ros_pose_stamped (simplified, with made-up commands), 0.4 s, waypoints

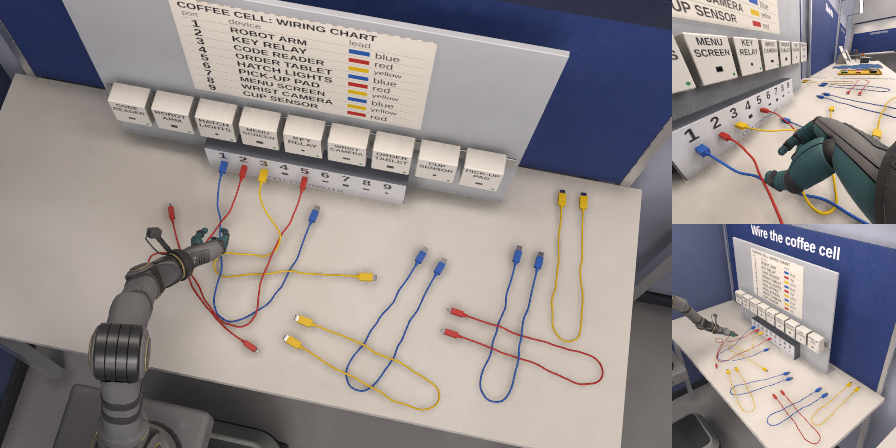R 539 -14 82, 75 14 -65, 18 -98 0, 15, tips 12 20 104, 13 59 106, 5 37 62. Base. Camera -33 -403 1755, 36 8 -93, 21 -98 0
pose: {position: {x: 0.5389, y: -0.0136, z: 0.0816}, orientation: {x: -0.903, y: -0.084, z: -0.419, w: 0.039}}
gripper: {position: 0.0153}
thumb: {thumb_x: 0.0121, thumb_y: 0.0200, thumb_z: 0.1045}
index: {index_x: 0.0128, index_y: 0.0589, index_z: 0.1057}
middle: {middle_x: 0.0054, middle_y: 0.0369, middle_z: 0.0622}
base: {forward: 0.0000, left: 0.0000, turn_left: 0.000}

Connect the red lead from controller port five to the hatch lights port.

pose: {position: {x: 0.5302, y: 0.0681, z: 0.0669}, orientation: {x: -0.889, y: -0.176, z: -0.415, w: 0.082}}
gripper: {position: 0.0151}
thumb: {thumb_x: 0.0122, thumb_y: 0.0200, thumb_z: 0.1045}
index: {index_x: 0.0128, index_y: 0.0590, index_z: 0.1058}
middle: {middle_x: 0.0053, middle_y: 0.0367, middle_z: 0.0615}
base: {forward: 0.0000, left: -0.0002, turn_left: 0.000}
